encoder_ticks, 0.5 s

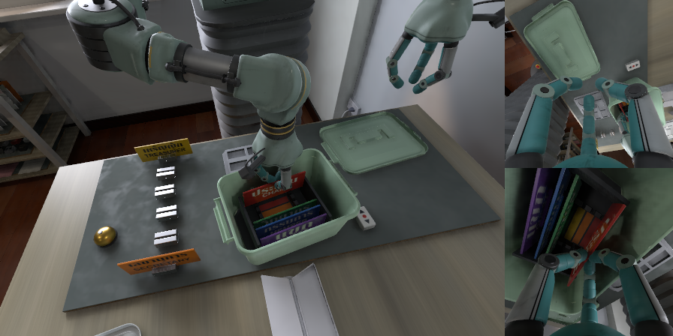R joints 84 18 -99 82 -123 95 29, 542 -71 108, 0 -1 -100, -99 -12 0, 1, tips 0 -11 145, 6 5 143, -6 5 144. L joints 85 42 -72 103 -140 133 18, 495 222 261, 0 0 -100, 99 12 0, 23, tips 0 20 146, 17 -10 146, -17 -10 146. Torso joints 370. Base. Camera 863 -173 554, -64 10 -76, 24 97 -7
3006,2255,922,2983,647,3125,2384,1,0,-11,145,6,5,143,-6,5,144,3013,2527,1230,3223,459,3557,2257,23,0,20,146,17,-10,146,-17,-10,146,370,0,0,2048

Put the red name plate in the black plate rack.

2973,2251,916,2967,632,3096,2390,1,0,-1,140,-3,-1,137,4,-2,138,3013,2527,1230,3223,459,3557,2258,23,0,20,146,17,-10,146,-17,-10,146,370,0,0,2048
